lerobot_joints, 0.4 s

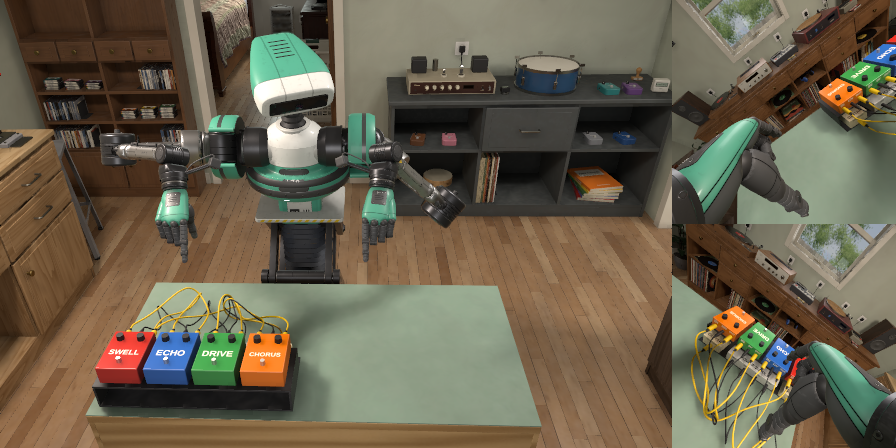R joints 119 72 -92 123 78 -71 51, 484 -210 262, 8 9 -99, 99 9 8, 72, tips 15 -12 123, 15 105 124, 6 43 74, -10 40 66, -21 39 59. L joints 55 48 -17 123 56 -102 37, 484 219 265, 8 -9 -99, -99 9 -9, 71, tips 15 12 123, 15 -104 124, 7 -43 74, -10 -40 66, -21 -39 59. Torso joints 263. Base. Camera 1559 212 992, -85 -5 -53, -4 100 -3
{"right_j1.pos": 118.8, "right_j2.pos": 71.5, "right_j3.pos": -92.2, "right_j4.pos": 122.6, "right_j5.pos": 78.5, "right_j6.pos": -70.8, "right_j7.pos": 50.9, "right_grip.pos": 75, "right_thumb_x.pos": 15.2, "right_thumb_y.pos": -12.4, "right_thumb_z.pos": 122.9, "right_index_x.pos": 14.9, "right_index_y.pos": 105.3, "right_index_z.pos": 123.6, "right_middle_x.pos": 6.3, "right_middle_y.pos": 43.5, "right_middle_z.pos": 73.9, "right_ring_x.pos": -9.8, "right_ring_y.pos": 39.8, "right_ring_z.pos": 66.2, "right_little_x.pos": -21.1, "right_little_y.pos": 39.3, "right_little_z.pos": 59.2, "left_j1.pos": 55.3, "left_j2.pos": 47.7, "left_j3.pos": -17.3, "left_j4.pos": 122.7, "left_j5.pos": 56.2, "left_j6.pos": -102.0, "left_j7.pos": 36.9, "left_grip.pos": 74, "left_thumb_x.pos": 15.1, "left_thumb_y.pos": 12.4, "left_thumb_z.pos": 122.9, "left_index_x.pos": 15.3, "left_index_y.pos": -104.4, "left_index_z.pos": 124.2, "left_middle_x.pos": 6.5, "left_middle_y.pos": -43.2, "left_middle_z.pos": 73.7, "left_ring_x.pos": -10.0, "left_ring_y.pos": -40.4, "left_ring_z.pos": 65.5, "left_little_x.pos": -21.1, "left_little_y.pos": -39.3, "left_little_z.pos": 59.4, "t1.pos": 262.8, "forward.pos": 0.0, "left.pos": 0.0, "turn_left.pos": 0.0}

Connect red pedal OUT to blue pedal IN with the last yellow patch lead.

{"done": true}
